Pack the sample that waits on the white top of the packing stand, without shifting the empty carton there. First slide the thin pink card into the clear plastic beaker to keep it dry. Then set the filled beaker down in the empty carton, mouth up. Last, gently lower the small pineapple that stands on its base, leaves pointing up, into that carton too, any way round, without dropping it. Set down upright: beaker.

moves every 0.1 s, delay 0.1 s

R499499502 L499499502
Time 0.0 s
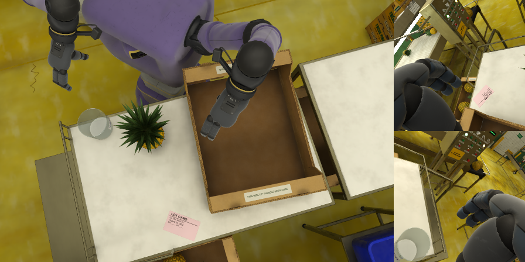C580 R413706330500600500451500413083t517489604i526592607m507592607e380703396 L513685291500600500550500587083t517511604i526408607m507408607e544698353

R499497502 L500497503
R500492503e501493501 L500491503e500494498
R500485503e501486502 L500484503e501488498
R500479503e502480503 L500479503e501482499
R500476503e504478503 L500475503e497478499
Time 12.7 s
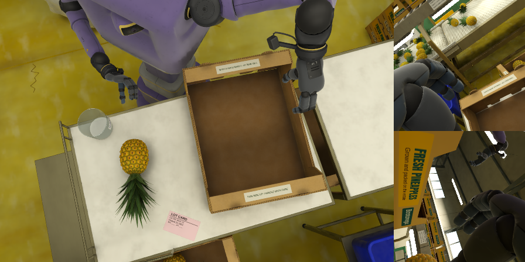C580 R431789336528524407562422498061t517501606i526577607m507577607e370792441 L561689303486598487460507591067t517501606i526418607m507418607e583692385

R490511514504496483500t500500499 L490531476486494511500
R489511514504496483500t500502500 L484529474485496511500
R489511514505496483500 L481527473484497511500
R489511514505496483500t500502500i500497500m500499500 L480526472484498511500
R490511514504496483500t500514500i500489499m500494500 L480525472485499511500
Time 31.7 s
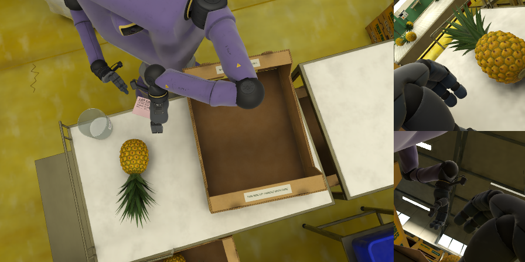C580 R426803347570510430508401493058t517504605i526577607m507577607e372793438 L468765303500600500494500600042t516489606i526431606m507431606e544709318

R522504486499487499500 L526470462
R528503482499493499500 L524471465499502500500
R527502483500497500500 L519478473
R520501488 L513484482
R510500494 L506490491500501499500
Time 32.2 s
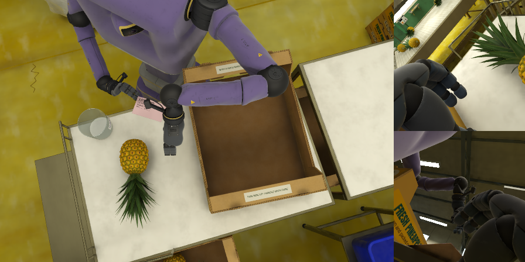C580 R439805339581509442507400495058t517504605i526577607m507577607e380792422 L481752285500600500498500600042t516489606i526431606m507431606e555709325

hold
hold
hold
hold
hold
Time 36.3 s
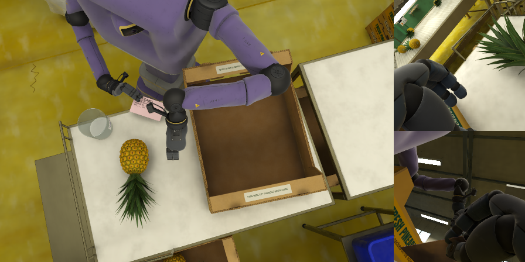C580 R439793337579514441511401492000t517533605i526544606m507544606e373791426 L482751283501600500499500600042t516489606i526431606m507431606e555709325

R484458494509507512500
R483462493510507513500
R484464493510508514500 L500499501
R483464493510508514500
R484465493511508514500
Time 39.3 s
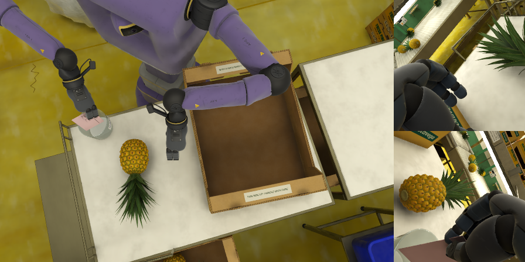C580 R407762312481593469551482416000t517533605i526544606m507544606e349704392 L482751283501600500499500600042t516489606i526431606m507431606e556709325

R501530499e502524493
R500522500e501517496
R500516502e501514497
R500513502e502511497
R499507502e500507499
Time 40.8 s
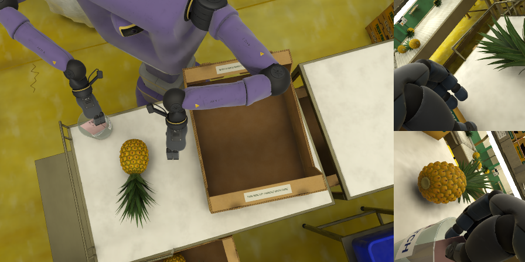C580 R407776311481594470551483416000t517531606i526547607m507547607e349714390 L482751283501600500499500600027t517479605i526436606m507436606e556709325

Rt500481500i500520500m500516500
Rt500487500i500516500m500515500
Rm500509500
hold
Ri500501500
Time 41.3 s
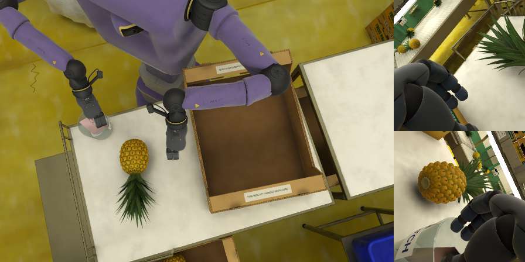C580 R407776311481594470551483416034t517515606i526565607m507565607e349714390 L482751283501600500499500600034t517484606i526435607m507435607e556709325

hold
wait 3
R500492502 L493500503
R500481502 L480503505
R495473505500501499500 L466505508e469490482
R487471511501503498500 L455508510501500500500e460488479
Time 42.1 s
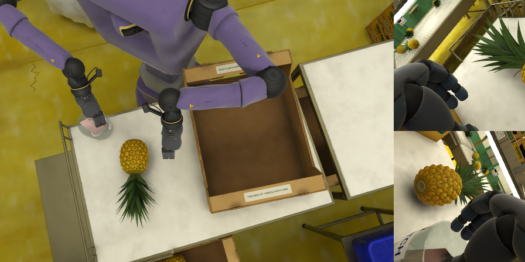C580 R407769311482594470550483415035t517515606i526565607m507565607e349709391 L474753284501600500499500600034t517484606i526435607m507435607e549707321

R477475519502505497500 L449510511
R468483528504507497500 L447511511502499500500
R462486533504508496500e473489534 L447509511
R461487534504509495500e474488538 L447509511501500501500
R461488534505509495500 L447509511501500501500
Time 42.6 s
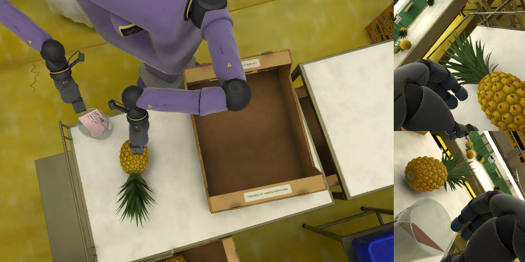C580 R390760325485596478538485409034t517515606i526565607m507565607e336702407 L446759289501600503498497600034t517484606i526435607m507435607e522705312

R461489534505509496500 L447509511502500501500e444503496
R461488533505509496500 L447508510e444503500
R461488533505510496500 L447507510501499500500e444505504
R461488533505510496500 L448506510501499500500e445506508
R461489533505509496500 L449505509
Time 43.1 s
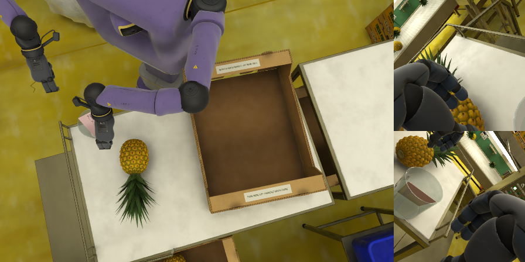C580 R369755343490599488520491402035t517515606i526565607m507565607e326700431 L417764294501600506497494600034t517484606i526435607m507435607e492707313

R462488532505509496500 L458506508501500501500
R462488533505509496500 L471508506
R463488532504509496500 L486507503
R465489530504509496500 L496503501
R471490525504507497500
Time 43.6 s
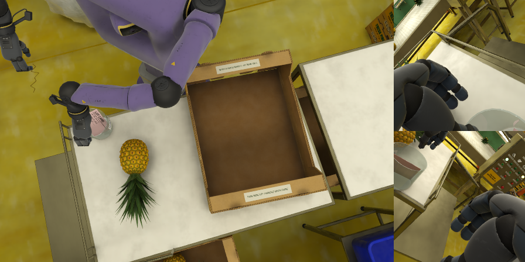C580 R346749362498600498502498400035t517515606i526565607m507565607e322705455 L403767296500600507497493600034t517484606i526435607m507435607e478711317

R479492519503505498500e501503521
R488495511502503499500
R496497505
hold
hold
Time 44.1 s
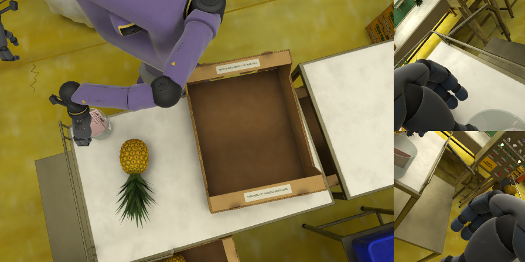C580 R342747366500600500498500400035t517515606i526565607m507565607e322706461 L403767296500600507497493600034t517484606i526435607m507435607e478711317

hold
hold
hold
R503498499 L503498500
R504498499 L504498500
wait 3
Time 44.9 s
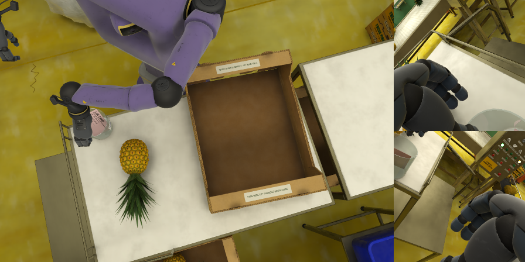C580 R342747366499600500498500400035t517515606i526565607m507565607e322705461 L403767296500600507497493600034t517484606i526435607m507435607e479711316

L502508500
L502518500
L502523500
L501523500
L502521500e496510500
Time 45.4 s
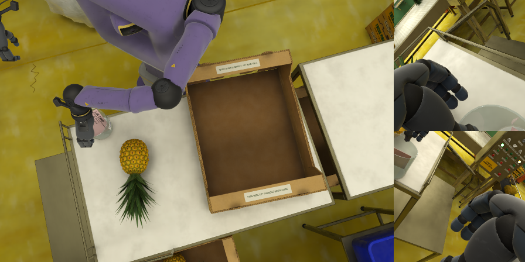C580 R342747366499600500498500400035t517515606i526565607m507565607e322706461 L403776296500600507497493600034t517484606i526435607m507435607e478716316

L502518500e498507501
L502510500
L502503501501500500500
hold
hold
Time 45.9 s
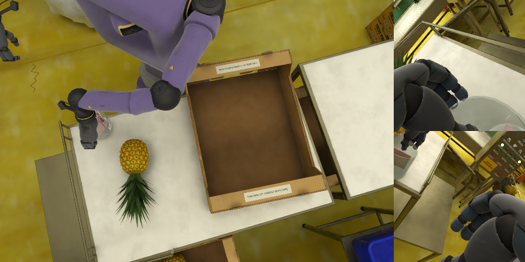C580 R342747366499600500498500400035t517515606i526565607m507565607e322706461 L404782295500600508497492600034t517484606i526435607m507435607e477718316

Lt500494500i500505500m500505500
hold
Lt500494500i500506500m500506500
Lt500495500i500506500m500506500
Lt500495500i500505500m500505500
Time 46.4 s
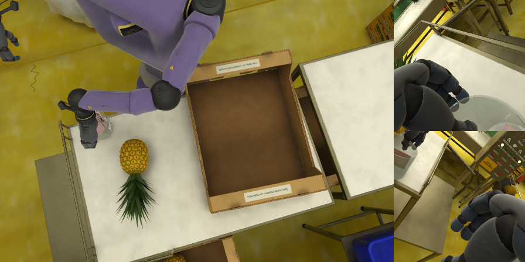C580 R342747366499600500498500400035t517515606i526565607m507565607e322706461 L404782296500600508497492600019t517477606i526442607m507442607e477718316

Li500506500m500506500
Lt500495500i500506500m500506500
Lt500495500i500506500m500506500
Lt499495500i500506500m500506500
Lt499495500i500506500m500506500
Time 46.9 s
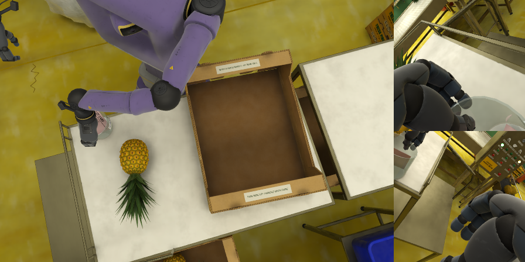C580 R342747366499600500498500400035t517515606i526565607m507565607e322706461 L404782295500600508497492600005t517471606i526450607m507450607e477718316

Lt500495500i500506500m500506500
Lt500494500
Lt501495498i500503498m500501499
Lt501488495i500507495m500503497
Lt502482492i500511493m500506496
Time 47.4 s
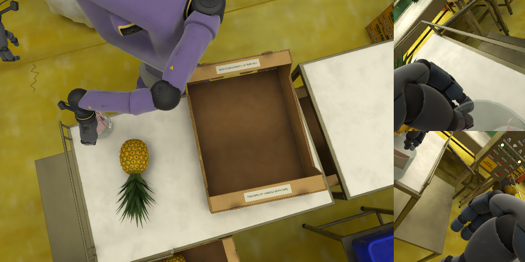C580 R342747366499600500498500400035t517515606i526565607m507565607e322706461 L404782295500600508497492600000t517468606i526454607m507454607e477718316

Lt502482492i500512493
Lm500507497
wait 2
L503486501
L507473502
L520465504
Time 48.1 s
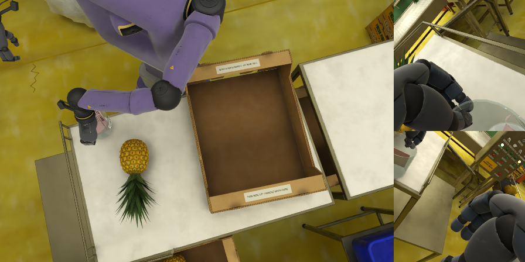C580 R342747366500600500498500400035t517515606i526565607m507565607e322706461 L404776296500600508497492600000t517467605i526454606m507454606e479715316

L533464507
L538465509e536477492
L537467509e533478495
L529474507
L520482505
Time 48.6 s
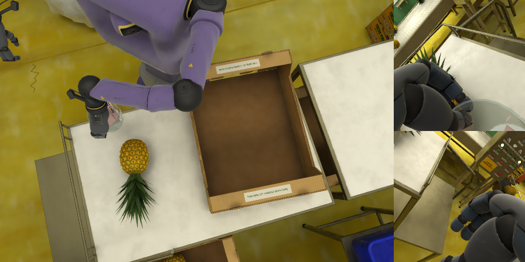C580 R342747366499600500498500400035t517515606i526565607m507565607e322706461 L421760300500600508497492600000t517467605i526454606m507454606e496704312

L511490503
hold
hold
hold
hold
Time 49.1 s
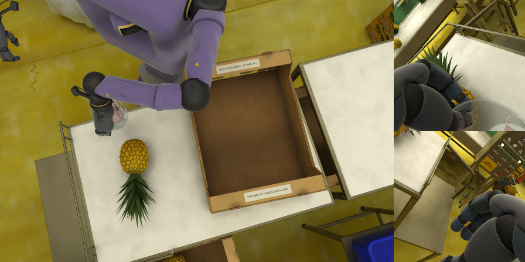C580 R342747366499600500498500400035t517515606i526565607m507565607e322706461 L424757300500600508497492600000t517467605i526454606m507454606e499703312

hold
L501499501
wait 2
L513495499500502500500
L527491496500504500500
L540486493500507500500
L548484491500508500500
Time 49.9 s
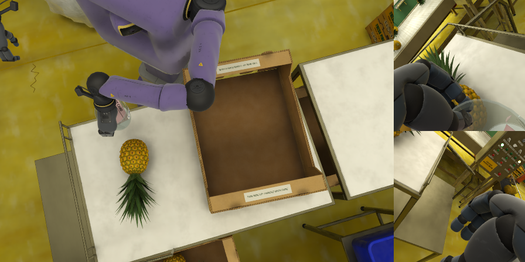C580 R342747366500600500498500400035t517515606i526565607m507565607e322706461 L433755299501600508503492600000t517467605i526454606m507454606e509702312

L552482490500509500500e558497506
L552482490500509500500e557497511
L552482490500509500500
L551483491500509499500
L551482491500508499500
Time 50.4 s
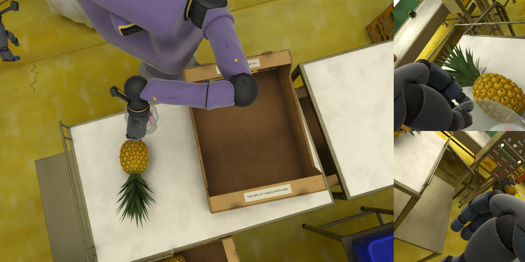C580 R342747366499600500498500400035t517515606i526565607m507565607e322706461 L460746293502600507519492598000t517467605i526454606m507454606e540703318

L551482490500508500500
L551483490500509500500
L552485491500509499500
L552488491500509499500
L552491490500509499500
